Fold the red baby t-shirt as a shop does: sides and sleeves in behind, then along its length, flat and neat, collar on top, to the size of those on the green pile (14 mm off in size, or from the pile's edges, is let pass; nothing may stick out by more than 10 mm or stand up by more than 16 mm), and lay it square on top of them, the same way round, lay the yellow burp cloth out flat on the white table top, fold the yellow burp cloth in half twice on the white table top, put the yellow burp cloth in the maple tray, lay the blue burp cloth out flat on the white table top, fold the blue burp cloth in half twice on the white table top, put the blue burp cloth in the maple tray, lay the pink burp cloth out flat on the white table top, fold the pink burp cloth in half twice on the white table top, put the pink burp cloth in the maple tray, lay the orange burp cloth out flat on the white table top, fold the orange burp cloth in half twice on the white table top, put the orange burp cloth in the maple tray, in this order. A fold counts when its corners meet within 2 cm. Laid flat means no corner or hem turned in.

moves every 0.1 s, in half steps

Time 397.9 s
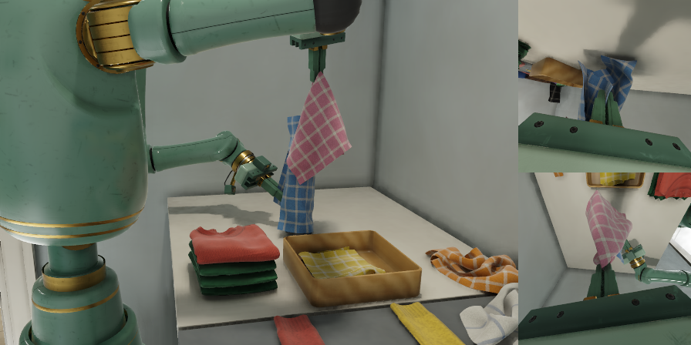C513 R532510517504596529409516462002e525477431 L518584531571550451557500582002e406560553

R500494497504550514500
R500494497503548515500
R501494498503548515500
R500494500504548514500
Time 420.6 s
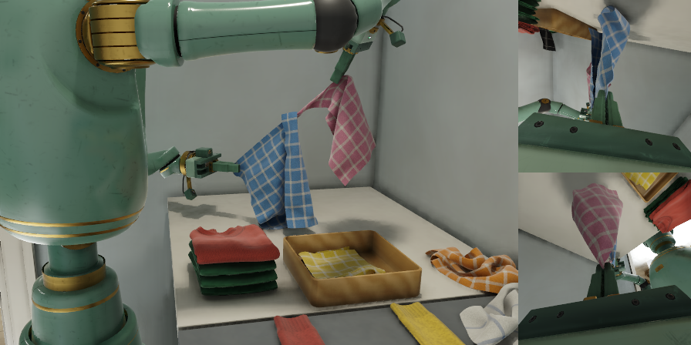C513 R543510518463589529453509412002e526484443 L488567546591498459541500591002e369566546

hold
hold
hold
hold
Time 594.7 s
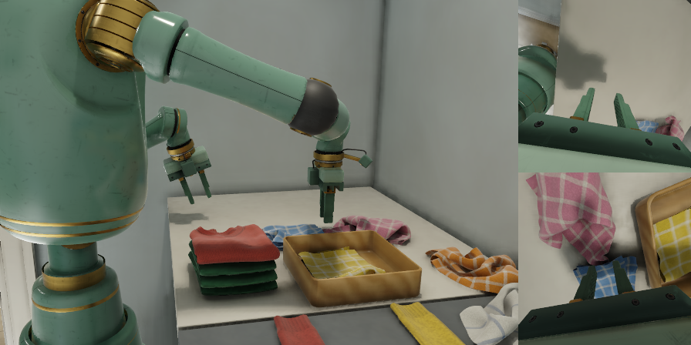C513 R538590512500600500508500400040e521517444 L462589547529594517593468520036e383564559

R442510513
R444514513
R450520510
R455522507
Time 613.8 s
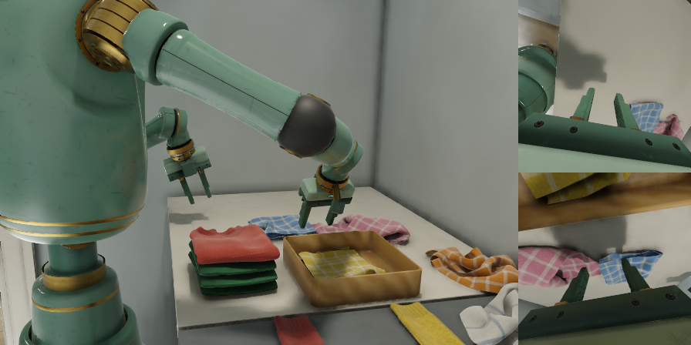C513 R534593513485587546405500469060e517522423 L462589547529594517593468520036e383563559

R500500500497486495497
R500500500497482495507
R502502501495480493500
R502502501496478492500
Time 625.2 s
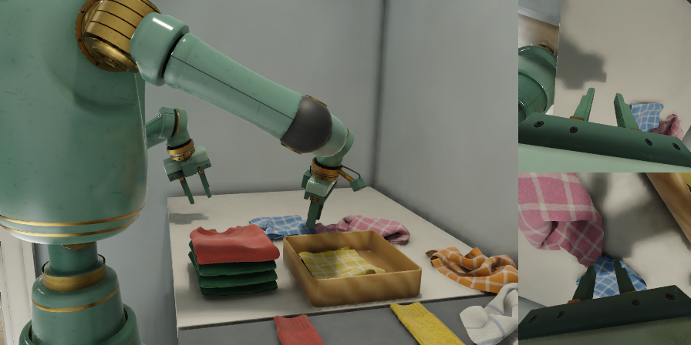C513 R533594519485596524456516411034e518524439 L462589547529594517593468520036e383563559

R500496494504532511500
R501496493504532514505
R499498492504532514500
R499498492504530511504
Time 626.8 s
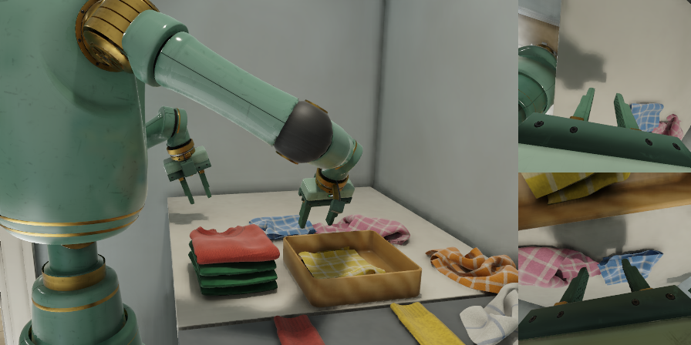C513 R534593513485588545405500470061e516524423 L462589547529594517593468520036e383563559

hold
hold
R499500504496502499500
R499500510490502497495
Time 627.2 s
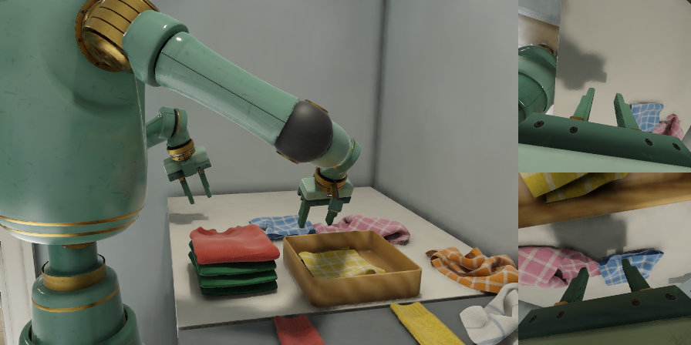C513 R533593513486589544405500470061e516524424 L462589547529594517593468520036e383563559

R498498512485504496500
R497498513483504496500
R497500513481504494500
R498500514480504493494e512488542
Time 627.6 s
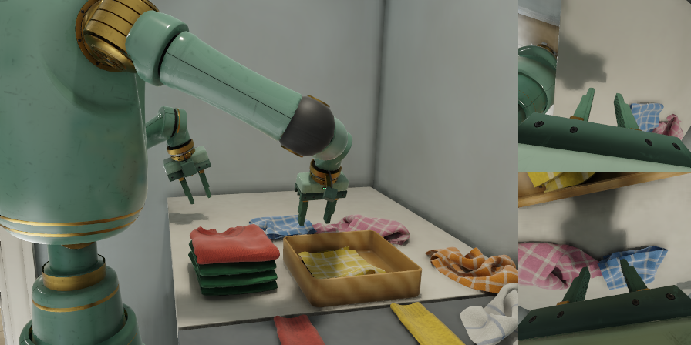C513 R533593516491595531404499473049e518523431 L462589547529594517593468520036e383563559

R498502514480506493500
R500504513480506493500
R497504510478504495500
R497506510478504495495
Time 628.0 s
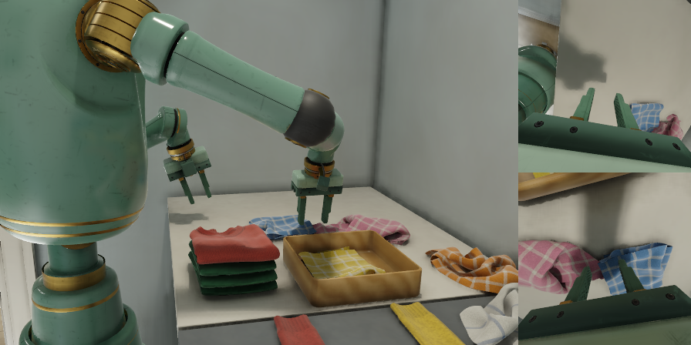C513 R533594519496599516403500477044e519521441 L462589547529594517593468520036e383564559

R497508510483504496500
R496512507487504497500
R499522504
R500532503498500499500
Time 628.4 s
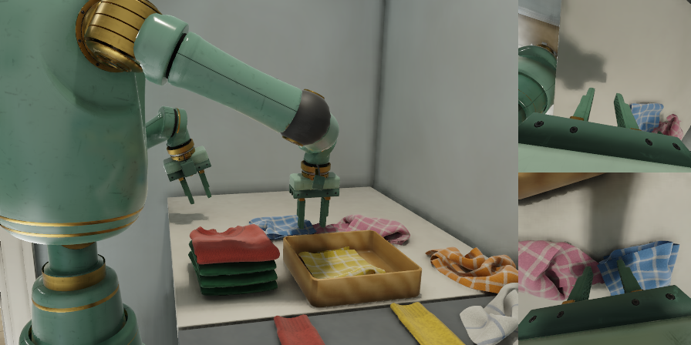C513 R533598520498600508402500480045e519522448 L462589547529594517593468520036e383564559

R497522503
hold
R498500499
hold
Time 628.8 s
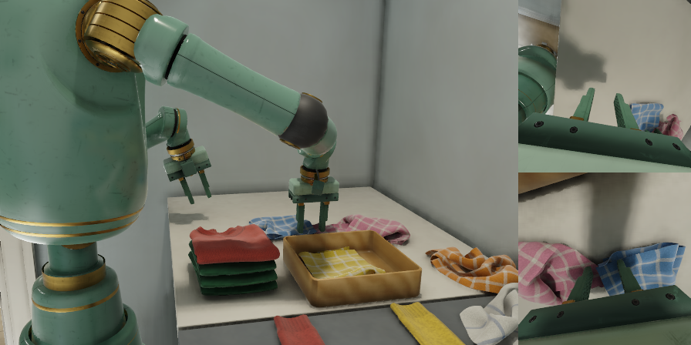C513 R532601521498600508402500479045e518524449 L462589547529594517593468520036e383564559

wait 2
R497498500
R493498499
R488498498
R488500498
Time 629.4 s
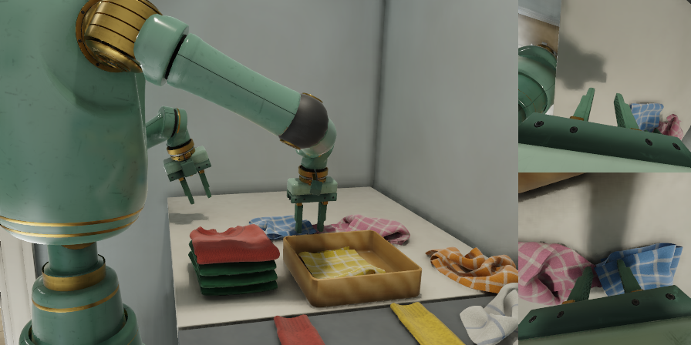C513 R531600521498600508402500479045e518524449 L462589547529594517593468520036e383564559

R488500498
R487500500
R487500500
R490500499
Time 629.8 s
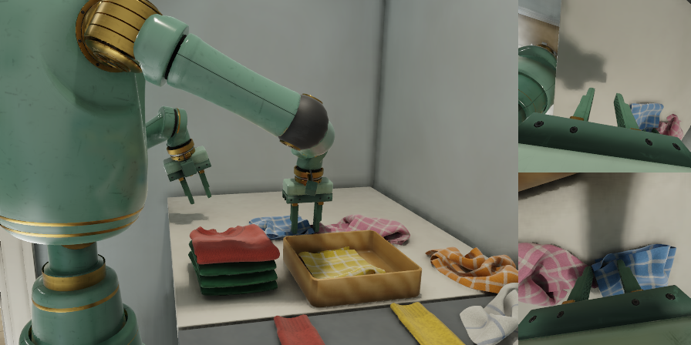C513 R528601520498600508402500479045e518524448 L462589547529594517593468520036e383564559

R494498498
hold
hold
hold
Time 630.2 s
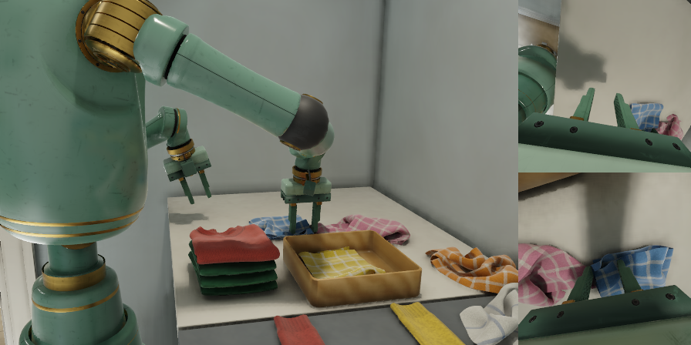C513 R528601520498600508402500479045e518524448 L462589547529594517593468520036e383564559

R502490501
R503480503
R504476501498500499500
R504478498500498500505
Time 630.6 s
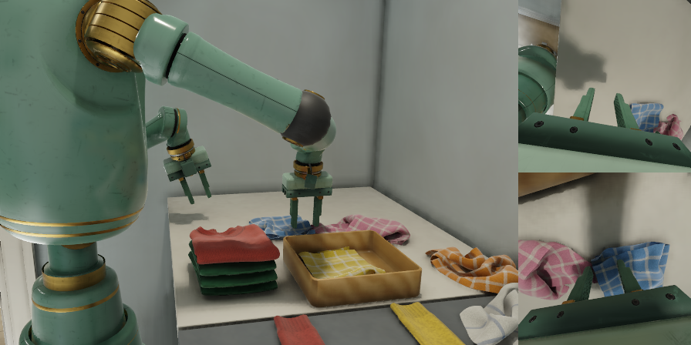C513 R528597521499600508402501479045e519522447 L462589547529594517593468520036e383564559

R505480497510496503500
R507482495519496506509
R506486490528494508500
R507490485532492509500
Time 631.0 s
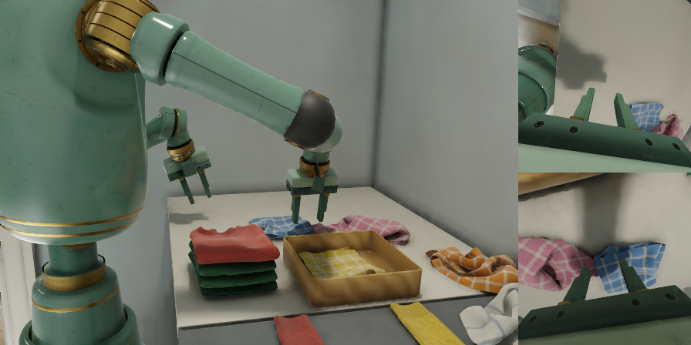C513 R530593519494597524403500475054e519522439 L462589547529594517593468520036e383564559

R508492481532492509500
R508492478529494509507
R509494477526494506500
R508498481520496504500
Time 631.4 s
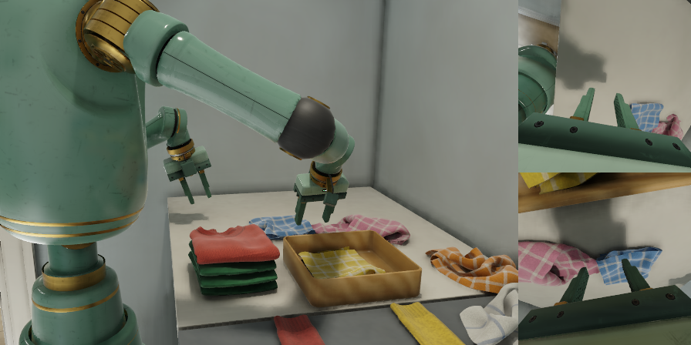C513 R532592515488590541404500470061e517523426 L462589547529594517593468520036e383564559

R506500490512498502500
hold
hold
hold
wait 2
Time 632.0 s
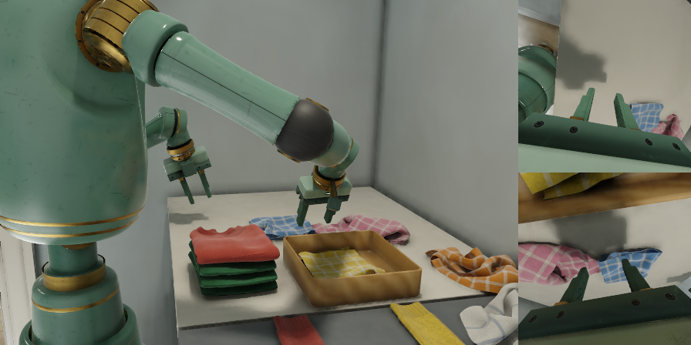C513 R533592513486588546405501470061e516524423 L462589547529594517593468520036e383564559

R498500499
hold
R498500499
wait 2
R494500508494500500496
R490500515488502498491
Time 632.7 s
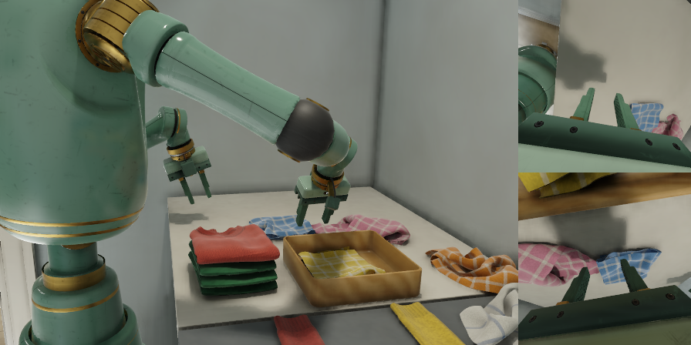C513 R532592514486589543405500470051e516524424 L462589547529594517593468520036e383564559

R487498518485506496500
R487498518483506496493
R487502518481506494500
R489506519478506495493
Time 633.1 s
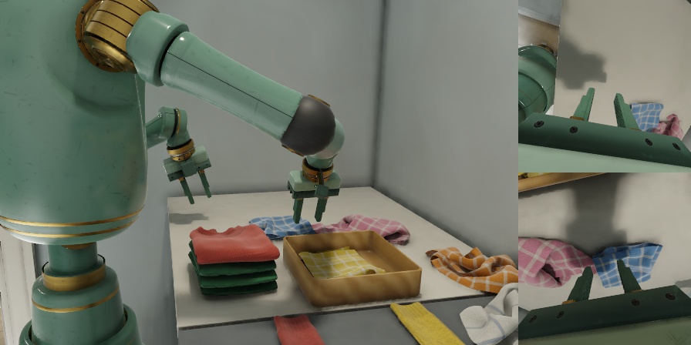C513 R529593518492595531403500474037e518523432 L462589547529594517593468520036e383564559

R490508515478506495500
R492508509478506495497
R493512505477506493500
R497514503477504493500
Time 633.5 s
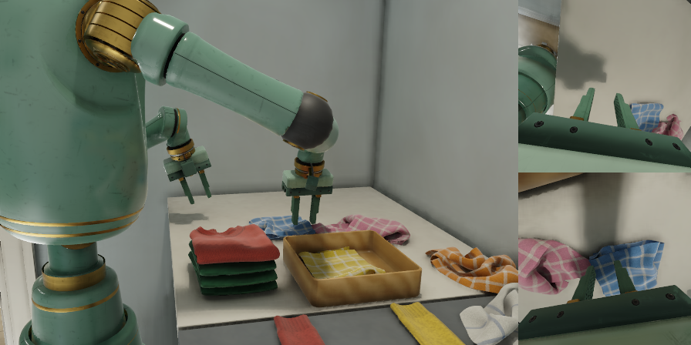C513 R528595520497599514402500479035e519523442 L462589547529594517593468520036e383564559

R499518502475502495500
R500518497478500495500
R501514480485500496500
R506508465493500499500
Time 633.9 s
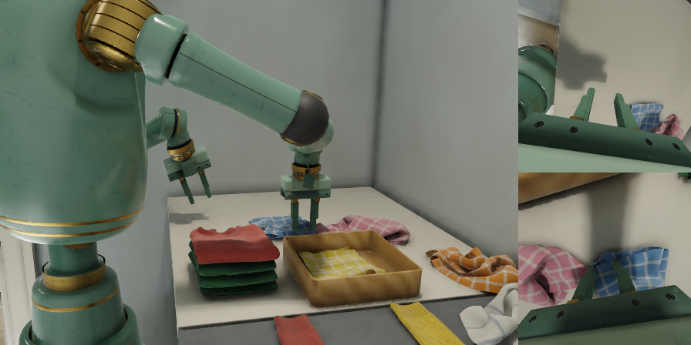C513 R528599518500600501402500479035e518523449 L462589547529594517593468520036e383564559

R507510464497500500500
R506512471
R504490483
R505464494503500500504
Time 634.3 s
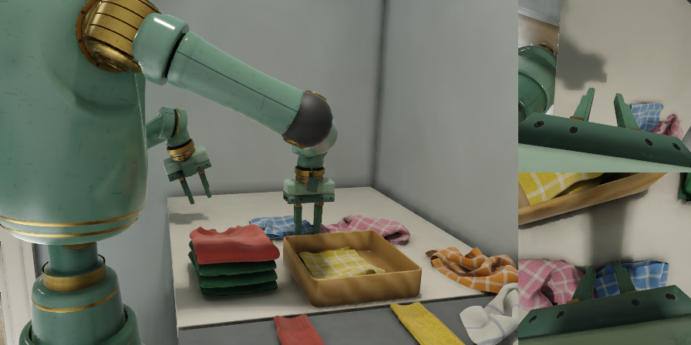C513 R529598513500600501402500479035e519522444 L462589547529594517593468520036e383564559

R507462498513500503500e510478472
R507476498522500505505
R507484498529500506500
R506488500530500507500
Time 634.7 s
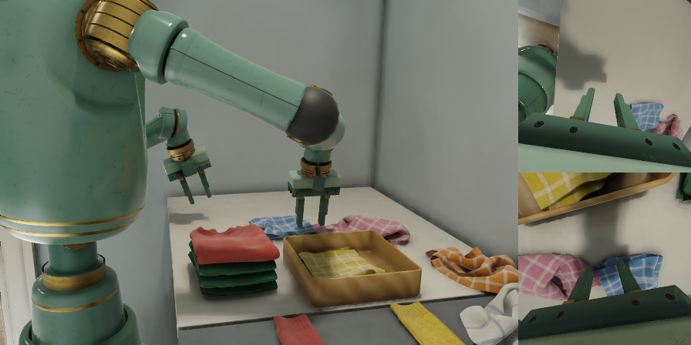C513 R531593512496598518402500479043e520520436 L462589547529594517593468520036e383563559

R506492502530500507500
R506494502529500506507
R506496502525500505500
R504496501520500504500
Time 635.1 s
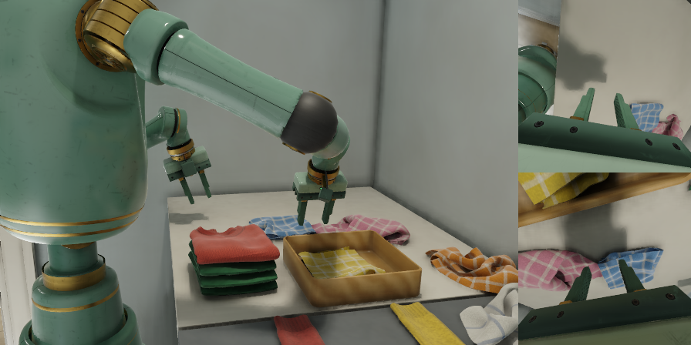C513 R532592513492593537402500479050e518521426 L462589547529594517593468520036e383563559

R502498501512500502500
hold
hold
R488496508496500499500
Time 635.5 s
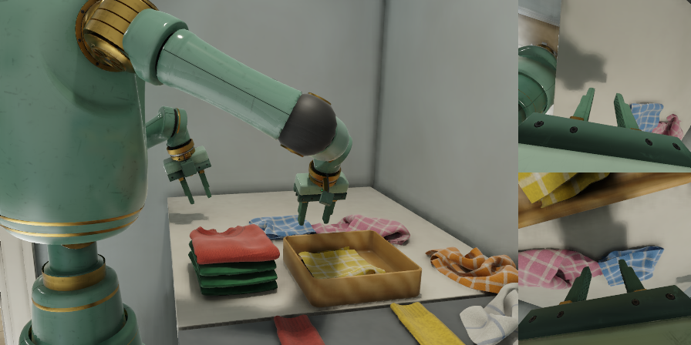C513 R532592513491591539402500479050e517522424 L462589547529594517593468520036e383563559

R476494516493500496500
R465492523490500497500
R458492525488500495500
R455492525487500494500
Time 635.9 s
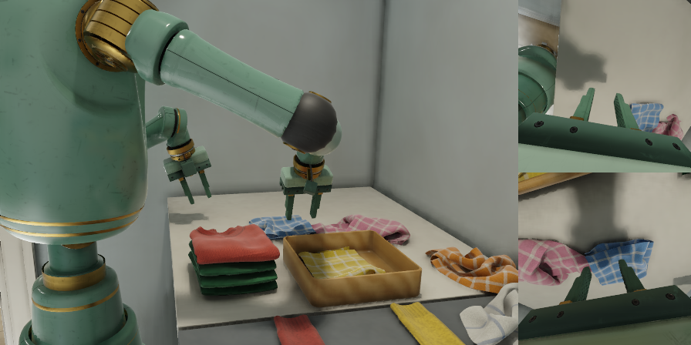C513 R524590518495595532402501479050e518522430 L462589547529594517593468520036e383563559

R451494524484500494500
R450496526484502494500
R450498526484502491493
R451502521484500491500
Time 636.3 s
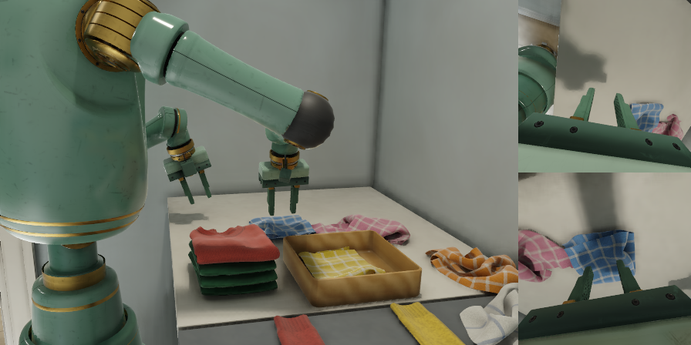C513 R513590524500598520402504480043e519522441 L462589547529594517593468520036e383563559

R450508518484500494500
R455512517484500494500
R457516514487500494500
R463518510488500495500
